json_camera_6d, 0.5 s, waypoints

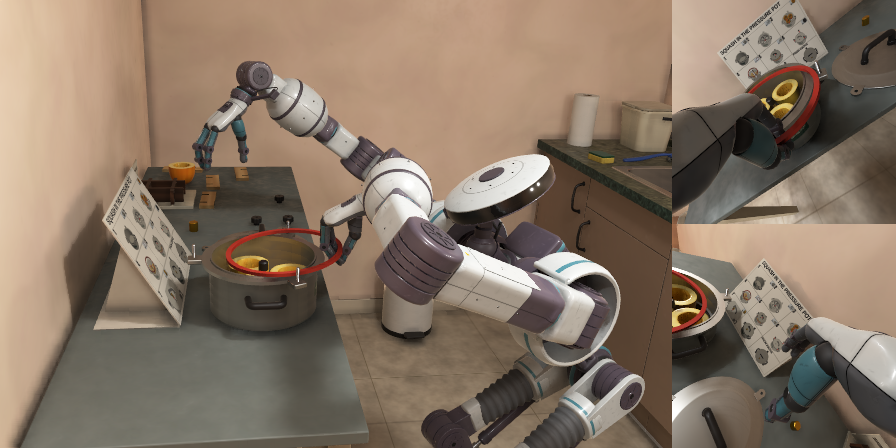R -311 -179 1866, -4 94 35, -76 20 -62, 103, tips 21 -4 153, 34 119 155, 9 119 155. L 11 78 1612, -4 94 34, 100 2 6, 0, tips 23 -55 152, 34 -64 155, 9 -59 152. Base. Camera 762, 4 -94 -34
{"right": {"position": [-0.311, -0.179, 1.866], "rotation": [0.648, 0.287, -0.706, -0.761, 0.201, -0.617], "gripper": 0.103, "thumb": [0.021, -0.004, 0.153], "index": [0.034, 0.119, 0.155], "middle": [0.009, 0.119, 0.155]}, "left": {"position": [0.011, 0.078, 1.612], "rotation": [-0.052, -0.344, 0.938, 0.998, 0.016, 0.061], "gripper": 0.000, "thumb": [0.023, -0.055, 0.152], "index": [0.034, -0.064, 0.155], "middle": [0.009, -0.059, 0.152]}, "base": [0.000, 0.000, 0.000]}

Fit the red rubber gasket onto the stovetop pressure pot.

{"right": {"position": [-0.311, -0.179, 1.866], "rotation": [0.648, 0.287, -0.706, -0.761, 0.201, -0.617], "gripper": 0.103, "thumb": [0.022, -0.003, 0.153], "index": [0.034, 0.119, 0.155], "middle": [0.009, 0.119, 0.155]}, "left": {"position": [0.012, 0.075, 1.610], "rotation": [-0.051, -0.344, 0.938, 0.998, 0.017, 0.061], "gripper": 0.000, "thumb": [0.023, -0.053, 0.152], "index": [0.034, -0.065, 0.155], "middle": [0.009, -0.060, 0.152]}, "base": [0.000, 0.000, 0.000]}
